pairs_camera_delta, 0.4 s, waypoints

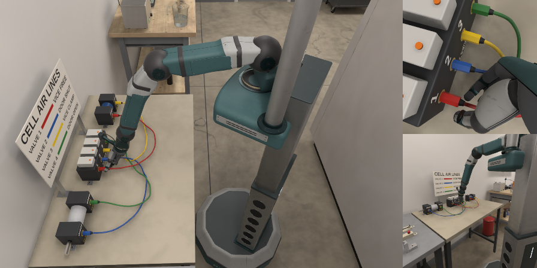R -421 154 1262, -51 86 9, 2 -9 100, 11, tips 15 29 124, 15 65 125, 7 43 73. Base. Camera 1107, 1 -66 -75

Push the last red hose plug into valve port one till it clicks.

position x=+12 y=-13 z=-3 rotation rx=+0.0 ry=+0.3 rz=+0.4 grip=+1 thumb thumb_x=+0 thumb_y=-1 thumb_z=+0 index index_x=+0 index_y=+0 index_z=+0 middle middle_x=-1 middle_y=+0 middle_z=+1 | base forward=+0 left=+0 turn_left=+0.0
